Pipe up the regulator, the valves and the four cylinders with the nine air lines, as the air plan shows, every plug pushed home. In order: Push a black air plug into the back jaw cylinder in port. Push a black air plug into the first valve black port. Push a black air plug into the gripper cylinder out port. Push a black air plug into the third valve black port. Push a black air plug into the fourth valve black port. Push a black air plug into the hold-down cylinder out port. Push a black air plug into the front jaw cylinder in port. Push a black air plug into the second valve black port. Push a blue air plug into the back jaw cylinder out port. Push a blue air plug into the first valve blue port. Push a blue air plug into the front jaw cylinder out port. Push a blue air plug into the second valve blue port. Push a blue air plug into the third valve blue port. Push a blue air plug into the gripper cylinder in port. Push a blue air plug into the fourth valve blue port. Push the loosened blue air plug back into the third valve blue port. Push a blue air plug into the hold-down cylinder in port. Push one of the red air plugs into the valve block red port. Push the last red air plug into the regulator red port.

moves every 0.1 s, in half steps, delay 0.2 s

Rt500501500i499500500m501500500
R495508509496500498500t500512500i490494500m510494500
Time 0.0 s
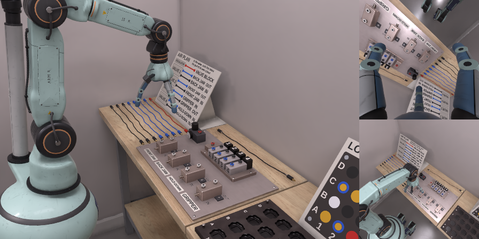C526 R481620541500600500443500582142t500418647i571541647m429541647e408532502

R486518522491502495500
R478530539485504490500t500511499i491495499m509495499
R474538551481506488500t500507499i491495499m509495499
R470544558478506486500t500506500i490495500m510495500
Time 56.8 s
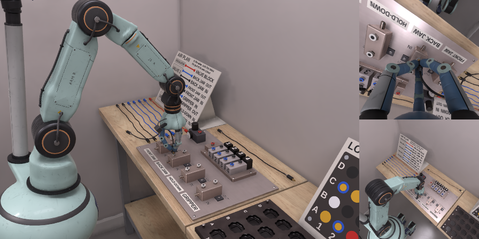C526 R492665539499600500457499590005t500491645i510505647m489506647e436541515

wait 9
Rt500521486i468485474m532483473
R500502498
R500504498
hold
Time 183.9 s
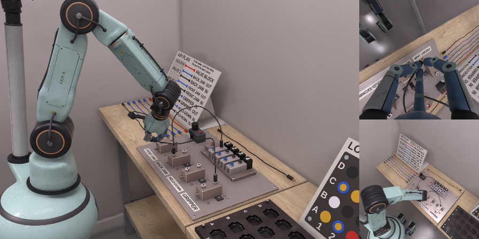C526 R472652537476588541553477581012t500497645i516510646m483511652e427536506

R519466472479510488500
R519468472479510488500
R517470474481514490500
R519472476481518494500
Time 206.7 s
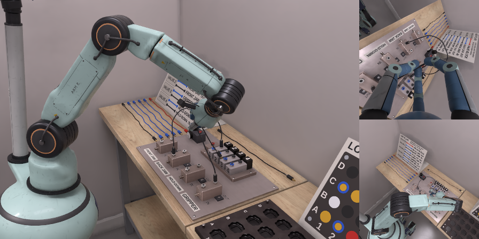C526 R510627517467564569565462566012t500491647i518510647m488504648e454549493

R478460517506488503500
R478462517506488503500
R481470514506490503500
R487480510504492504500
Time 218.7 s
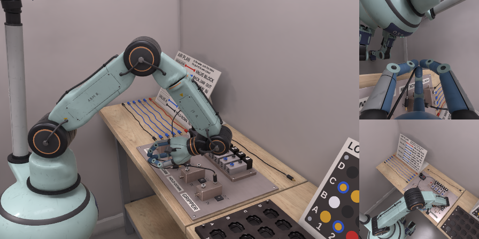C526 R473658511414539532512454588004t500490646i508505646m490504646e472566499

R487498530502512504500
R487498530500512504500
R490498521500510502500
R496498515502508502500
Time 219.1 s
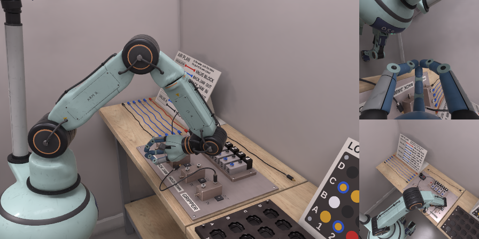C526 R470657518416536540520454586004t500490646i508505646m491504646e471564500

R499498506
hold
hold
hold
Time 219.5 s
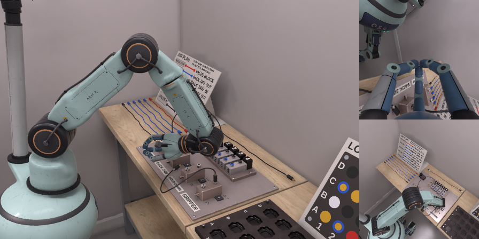C526 R469657521417535544525453585004t500490646i508505646m491504646e470564500

R500500500
hold
hold
hold
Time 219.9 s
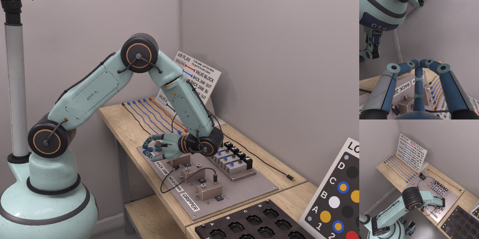C526 R469657521417535544525453585004t500490646i508505646m491504646e470564500

R502500496496506496500t500492500i507504500m494504500
R503500492491512493500t500489500i509505500m491506500
R502498486489518489500
R502498482487524487500
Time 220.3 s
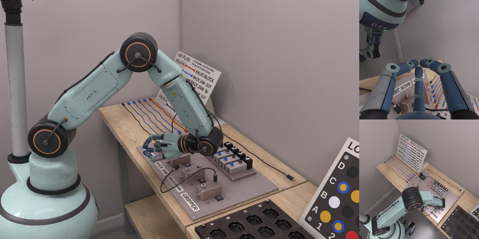C526 R469657520420539546527455585014t500484646i513507646m487507646e469562499

R504498481486526485500
R504498481486524485500
R506498483484524486500
R506498483484526486500
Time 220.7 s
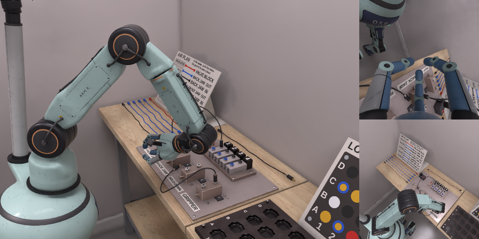C526 R471657516436553556540461583025t500479646i517510646m482510646e461555495

R506498483486526485500
R506500483486524485500
R506500483484524486500
R506500485484526486500
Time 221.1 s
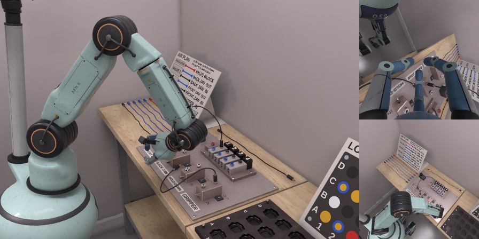C526 R473657512453565560551465578025t500479646i517510646m482510646e453548493

R507500487484526486500
R507502487483526488500
R509506487483526492500
R509510487483526494500
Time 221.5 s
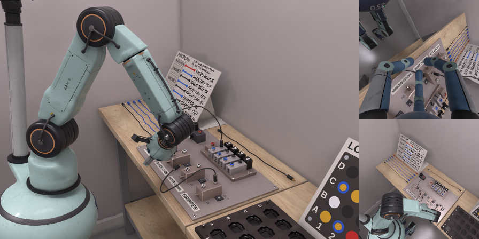C526 R474658510470575559561468572025t500479646i517510646m482510646e443542494

R509516487483526496500
R509522487481528496500
R509528489481528496500
R509530491481528496500
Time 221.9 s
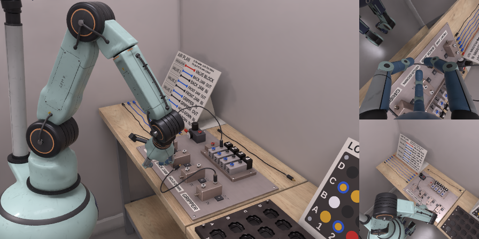C526 R476661507484583554574474562025t500479646i517510646m482510646e439540495

R509534491481528496500
R507540493481528496500
R508546495481526496500
R508550497482524498500
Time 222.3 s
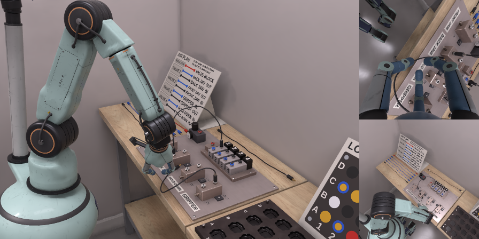C526 R479670504498590543586479547025t500479646i517510646m482510646e438540496

R506542497486518500500
R504530500490510499500
R500516500
R500506500498502500500
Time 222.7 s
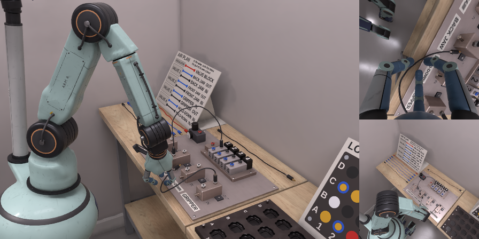C526 R480678504503594535591483539025t500479646i517510646m482510646e442542497

R500500500
hold
hold
hold
R500502500
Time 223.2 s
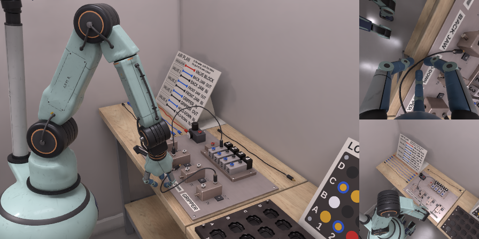C526 R480679504503594534591483538025t500479646i517510646m482510646e443542497

R500504500
R500506500
R500506500
R500508500
R500508500
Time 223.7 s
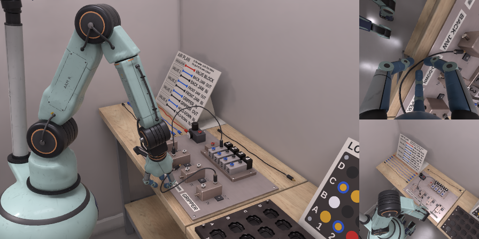C526 R480680504503594534591483538025t500479646i517510646m482510646e444543497

R500506500
hold
R500502500
hold
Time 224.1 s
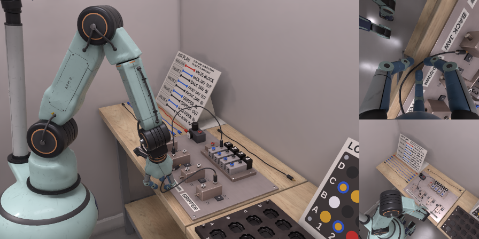C526 R480681504503594534591483538025t500479646i517510646m482510646e445543497

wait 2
Rt500511500m507496501
hold
Rm507496501
Rm508496499
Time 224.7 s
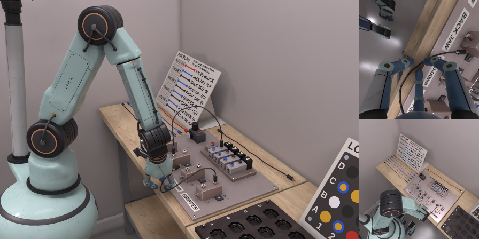C526 R480681504503594534591483538020t500484647i517510646m484509647e445543497

hold
Rm504498499
hold
hold
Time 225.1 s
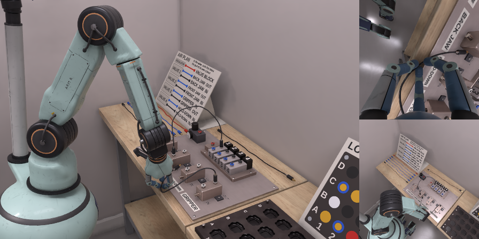C526 R480681504503594534591483538011t500490647i517510646m491505647e445543497

hold
R496494496500496500500
R491490491500490500500
R488484485500486500500
R488480483500482500500
R488480485500480500500
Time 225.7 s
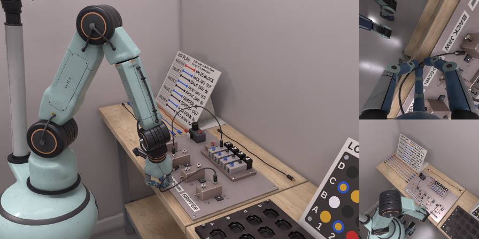C526 R478679502501594534588483544011t500490647i517510646m491505647e443542496

R488484487500480500500
R489486491502480500500
R491488493502480502500
R494492497502480502500
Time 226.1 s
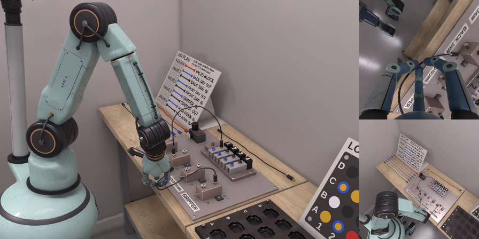C526 R476676499497594534582483555011t500490647i517510646m491505647e440541496

R496492500502480502500
R496492502502480502500
R492492503502480502500
R492494505502480502500
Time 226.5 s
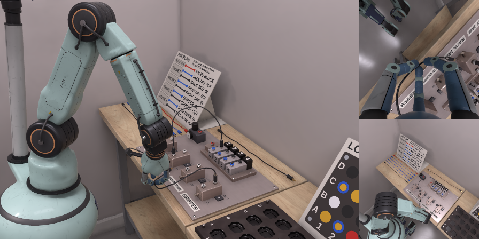C526 R475674499491593535573482566011t500490647i517510646m491505648e440541496

R493494507504480502500
R493494507504480502500
R493494507502482502500
R493496509502482500500
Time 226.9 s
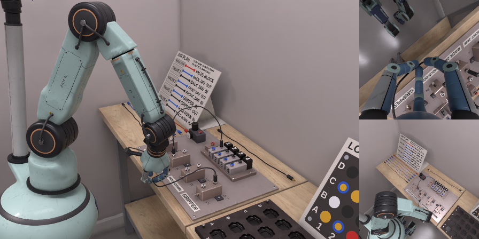C526 R473672500484592535561481577011t500490647i517510646m491505648e440541496

R493498511504480502500
R493498513504480502500
R494500517504482502500
R495504525504484502500
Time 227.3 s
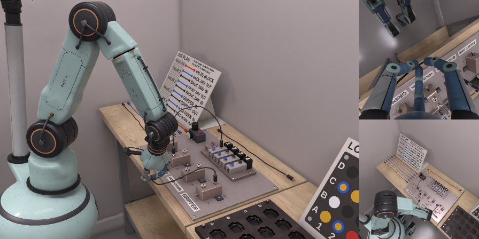C526 R471671502479591535551480584011t500490647i517510646m491505648e441541497

R499508530504486504500
R504510532502490504500
R504510532502492502500
R504510532504492502500
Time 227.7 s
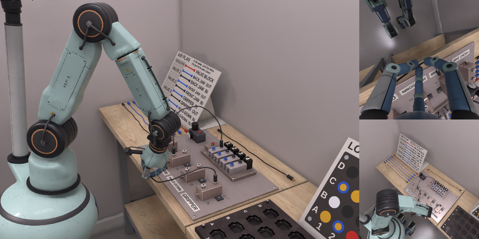C526 R471673508473590534541479589011t500490647i517510646m491505648e443542499

R503510530504492502500
R505512528
R505514528502502502500
R505516528502504502500
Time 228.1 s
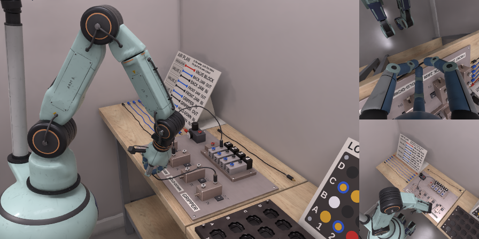C526 R471675515470589534536477590011t500490647i517510646m491505648e447544501

R505516526502504500500
R502514520
R502510514502502500500
hold
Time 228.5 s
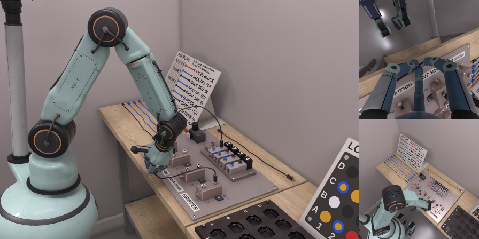C526 R472678520470588536539477589011t500490647i517510646m491505648e450547503

hold
R500500500
hold
hold
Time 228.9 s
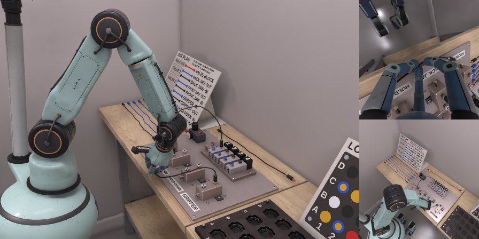C526 R472679521470588537539476589011t500490647i517510646m491505648e450547503

hold
hold
R504500502498496500500
R508500503498492500500
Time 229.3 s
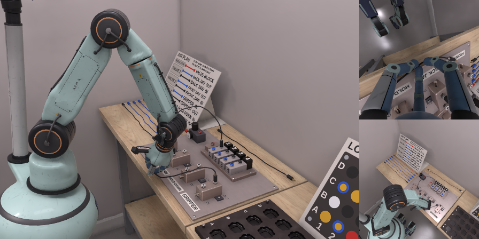C526 R472679521470588537539476589011t500490647i517510646m491505648e450547503

R511500507500488500500
R513500509500484500500
R515500508500482500500
R515500508500482500500
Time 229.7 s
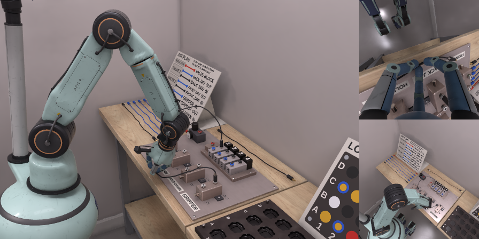C526 R475679523466588533530477593011t500490647i517510646m491505648e452548505

R513500511500482500500
R513502511500482500500
R513502513500482500500
R515500512502484500500
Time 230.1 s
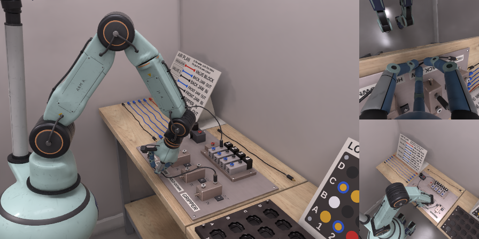C526 R478679525462588528517477596011t500490647i517510646m491505648e454550507

R511500511502488500500
R507500507500490500500
hold
R502500500
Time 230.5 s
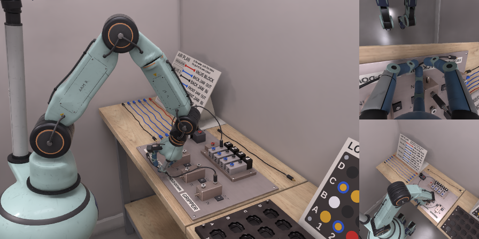C526 R480679527460588525509476597011t500490647i517510646m491505648e456552509

hold
hold
hold
hold
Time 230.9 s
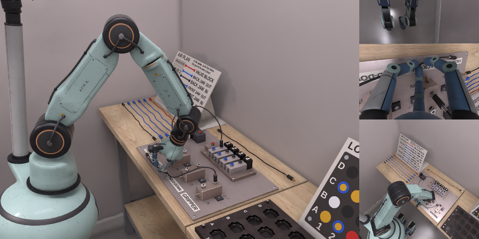C526 R480679527460588525508476597011t500490647i517510646m491505648e456552509

Rt500490500i499500500m492505499
Rt500488499m490506498
Rt500488499m490506498
Rt500496500m496503500
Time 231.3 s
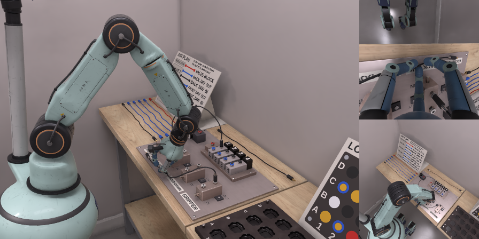C526 R480679527460588525508476597021t500481646i517510646m484509646e456552509

Rt500501501m500501501
Rt500503501
R498494502500504502500
R496484502502510502500
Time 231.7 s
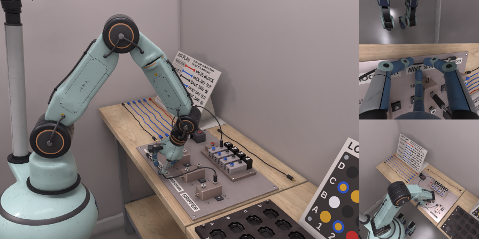C526 R480679526460588525508476597024t500480647i517510646m482510646e456552509

R492476505502516504500m501500501
R489472509505522506500
R488478515507524505500m501500500
R484488518509526507500
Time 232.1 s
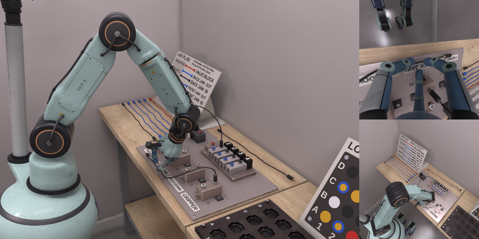C526 R478674528461586533523474594022t500481647i516510646m483510647e453549507

R484494522509526509500m500500499
R483496526511526509500
R481498530511526509500
R481500530511524509500
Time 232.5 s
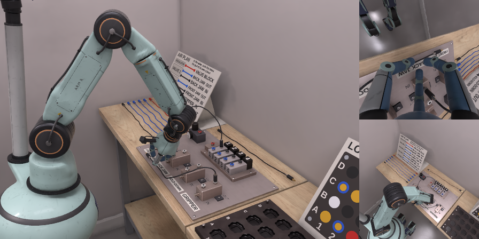C526 R475673533463582544539470587022t500481647i516510646m484510646e451548506

R481500532511524509500
R483500532511526509500
R481502532513526509500
R481508532515524506500
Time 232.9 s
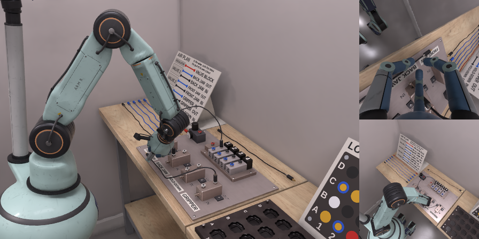C526 R471672540468576557557467575022t500481647i516510646m484510646e451548506

R483516532515524504500
R486524534515524504500
R487524530513522505500
R491518523508516503500
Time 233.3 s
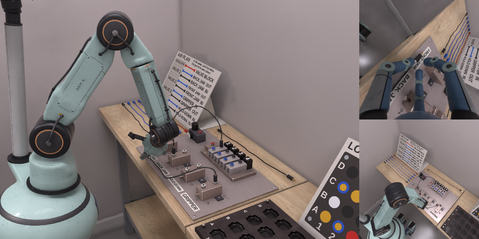C526 R467676549477567571572463559022t500481647i516510646m484510646e455550507

R493510513506510501500
hold
R500502500
hold
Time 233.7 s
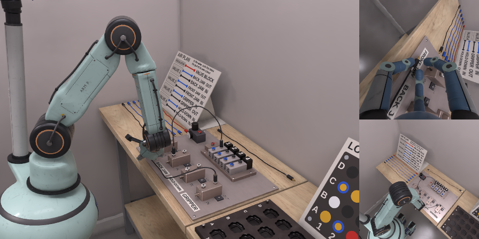C526 R466678551481564574576461553022t500481647i516510646m484510646e458553508

hold
hold
R498500502500498500500
R498500504502494500500
R499502506502490498500
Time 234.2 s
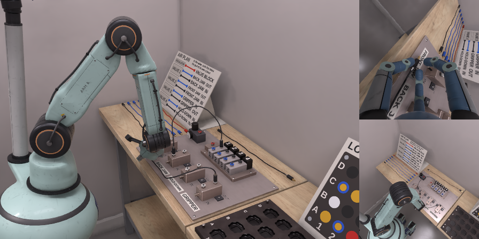C526 R466678552481564574576461553022t500481647i516510646m484510646e458553508

R501504508504488496500
R501504506504488496500
R500506502504490496500
R498508500502492498500
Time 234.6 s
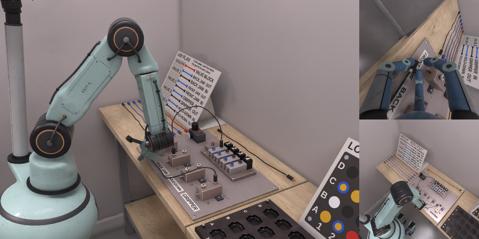C526 R466679553476563574570458558022t500481647i516510646m484510646e460555509

R500510500
R500508502
R500506500
hold
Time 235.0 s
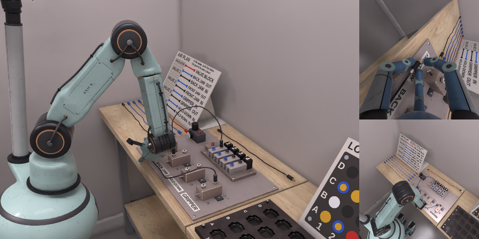C526 R466681553474562574568457560022t500481647i516510646m484510646e462557510

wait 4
R502504502
R504504504
R504504504
R504504504500500498500
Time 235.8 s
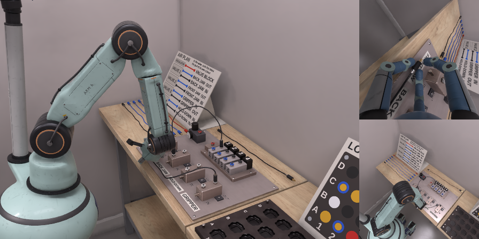C526 R466681553474562574568457560022t500481646i516510646m484510646e462557510

hold
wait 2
Rt500509500m507496500
Rt500510500
Rt500510500
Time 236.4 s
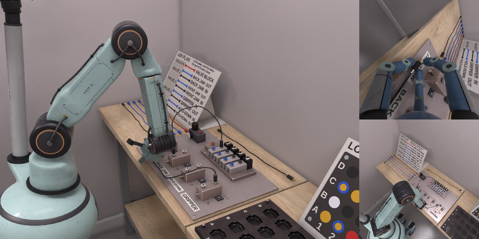C526 R466681553474563573568458560020t500482648i516510646m486509647e462557510

R505506506t500508499m506496500
Rm506495500
Rm506494500
Rm506493499
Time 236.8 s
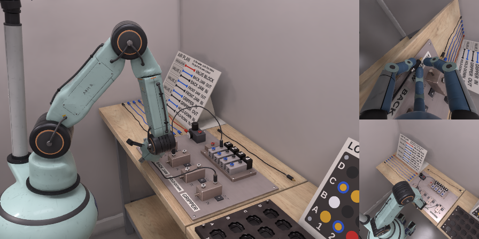C526 R466681552473563573568458561015t500484649i516510646m490507648e462557510

Rm508491496
Rm509489493
Rm506490494
Rm503490495
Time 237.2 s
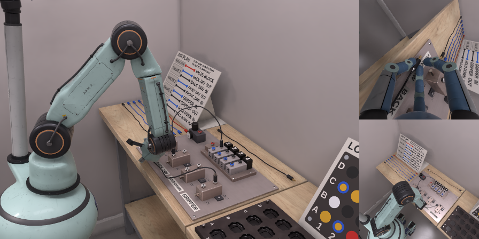C526 R466681552473563573568458561013t500483649i516510646m494505648e462557510

Rm499490496
Rm497490496
Rm497490496
Rm499490496
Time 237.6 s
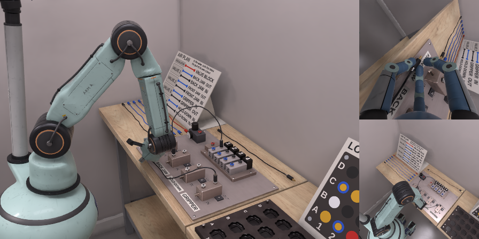C526 R466680552473563573568458561014t500483650i516510646m492504647e462557510

Rm502490496
R505506508m505490497
R503502508m506492498
R503498506m505494499
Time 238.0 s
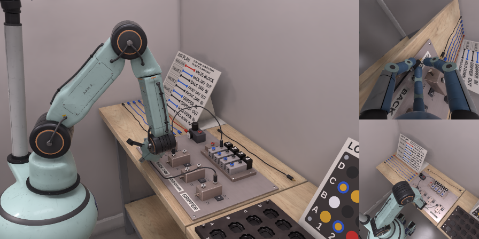C526 R466680553474563573568458561015t500483650i516510646m490503647e462557510

R500492504m507495499
R500484500500500498500m509496498
R502480496496498500500t500510497m510496496
R501480492494498501500t500509498m508494494
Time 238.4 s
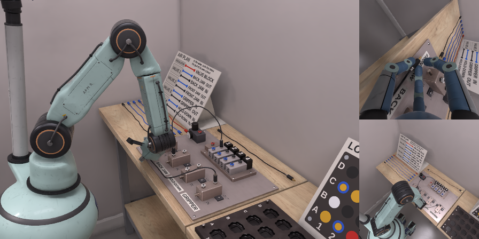C526 R466678553474564573567458561013t500483650i516510646m494506649e460555510

R505482491494498501500t500508499m501494497
R505482489496498500500m494493498
R507482489496498500500t500508498m490491499
R507484489494498501500
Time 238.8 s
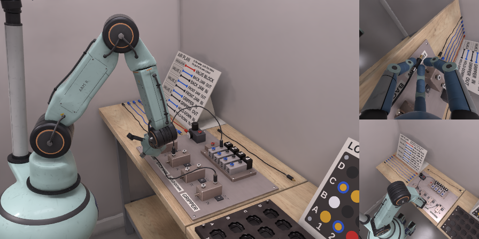C526 R467675551473566570567460563012t500485651i516510646m495507647e455551509

R509486487494498501500
R509490487496500500500m506503500
R509492489496500500500m506505500
R505492493
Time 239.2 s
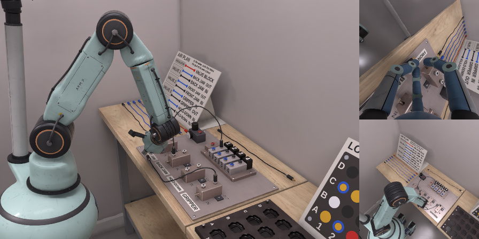C526 R468672548472568567566463565010t500492649i516510646m488500646e452549507

hold
hold
hold
R498504500t500487500m492505500
